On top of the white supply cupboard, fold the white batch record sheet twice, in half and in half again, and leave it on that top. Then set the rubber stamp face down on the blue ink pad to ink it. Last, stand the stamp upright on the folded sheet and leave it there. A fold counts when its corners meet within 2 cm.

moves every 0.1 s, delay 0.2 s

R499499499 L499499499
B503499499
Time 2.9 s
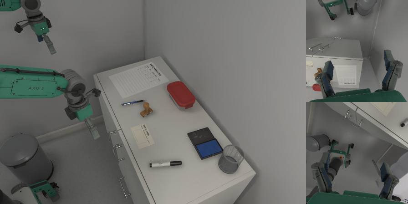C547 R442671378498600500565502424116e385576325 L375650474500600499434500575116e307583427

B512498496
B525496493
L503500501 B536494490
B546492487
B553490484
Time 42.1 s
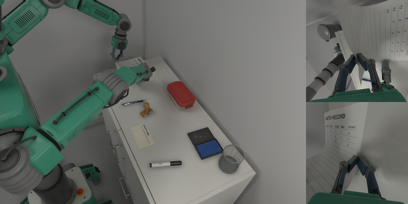C547 R480719495475576560525565428000e462636392 L447692511473595487587530540003e392597491

R495494505501504500500
R495497507501504500500
R496500507501504501500
R497504503501503501500
R499505500
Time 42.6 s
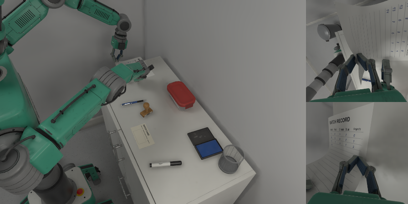C547 R478716499479575563520566428000e459634394 L447692511473595487587530540003e392597491

R500503498e501515499
R500502497
hold
hold
hold
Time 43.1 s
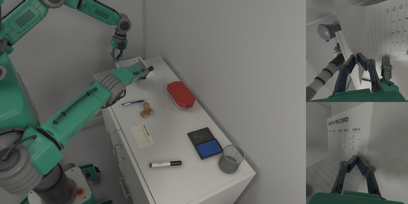C547 R478718500480574564518567428000e459638394 L447692510473596487587530540003e392597491

hold
hold
hold
hold
hold
hold
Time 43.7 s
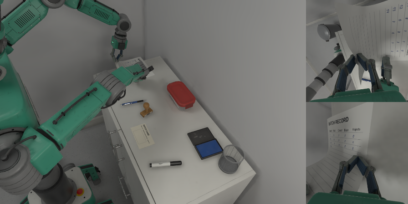C547 R478718500480574564518567428000e459638394 L447692510473596487587530540003e392597491

hold
hold
hold
hold
hold
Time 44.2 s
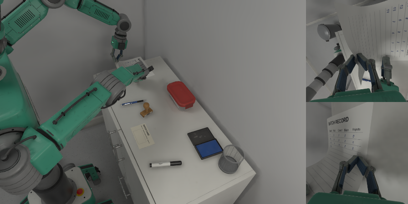C547 R478718500480574564518567428000e459638394 L447692510473596487587530540003e392597491

hold
hold
hold
hold
hold
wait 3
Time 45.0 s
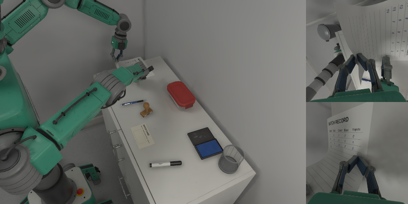C547 R478718500480574564518567428000e459638394 L447692510473596487587530540003e392597491

hold
hold
hold
hold
hold
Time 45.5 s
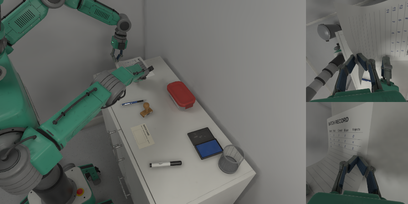C547 R478718500480574564518567428000e459638394 L447692510473596487587530540003e392597491

hold
hold
hold
hold
hold
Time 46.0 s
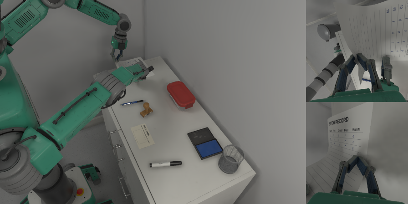C547 R478718500480574564518567428000e459638394 L447692510473596487587530540003e392597491

hold
hold
hold
hold
hold
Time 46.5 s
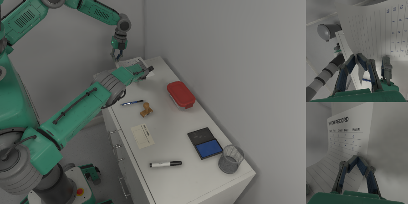C547 R478718500480574564518567428000e459638394 L447692510473596487587530540003e392597491

hold
hold
hold
hold
hold
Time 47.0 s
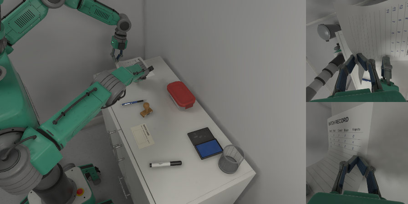C547 R478718500480574564518567428000e459638394 L447692510473596487587530540003e392597491

hold
hold
hold
hold
hold
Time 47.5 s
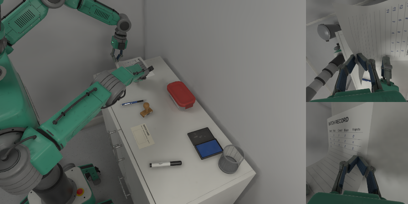C547 R478718500480574564518567428000e459638394 L447692510473596487587530540003e392597491

hold
hold
hold
hold
hold
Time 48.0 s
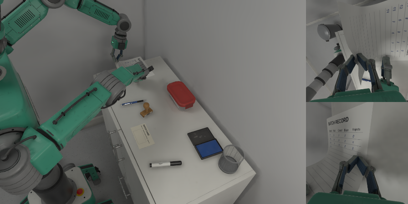C547 R478718500480574564518567428000e459638394 L447692510473596487587530540003e392597491

hold
hold
hold
R499501497
R499497497
R500493497 L499499498
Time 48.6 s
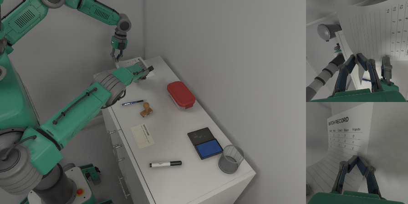C547 R478718500480574564518567428000e459638394 L447692510473596487587530540003e392597491

R500490497 L493497495501500498500
R499491497 L487496492503500495500
R499493497 L484496490503500494500
L483497490502500495500
L483497490503500495500
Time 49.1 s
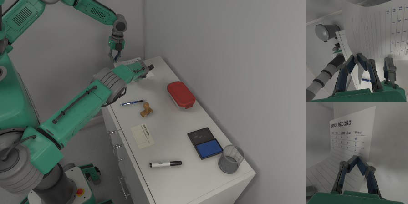C547 R478716500480574564518567428000e460635394 L444692509478597490588525541003e389593491

L481497491503500494500
R499498497 L479497490503500493500
R499498496 L479498489503500493500
R499498496 L480498489504500493500
R499498496 L482498489503500493500
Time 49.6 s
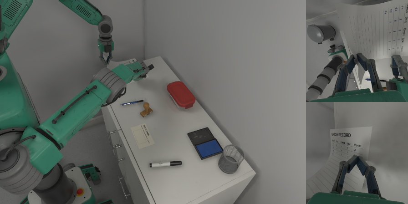C547 R478716499480574564518567428000e460635394 L433692504489599495590512542003e379581490

R499498496 L482498490503500494500
R499499495 L483499491503500494500
R499499495 L485499492503500494500
R499498495 L486500491503500494500
R500497495 L487500493503500495500
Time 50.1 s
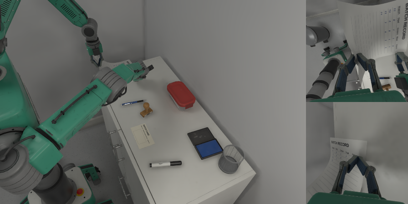C547 R478716498480574564518567428000e461634393 L424692499502600501591497542003e371571486

R500498495 L488500494503500495500
R500498495 L490499494502500496500
R499498494 L492499494501500497500
R499498494 L495499496501500498500
R499498494 L496499497501500498500
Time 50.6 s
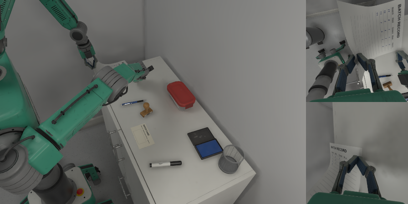C547 R478716497480574564518567428000e462632392 L417693496511599506590487542003e369566480

hold
hold
hold
hold
hold
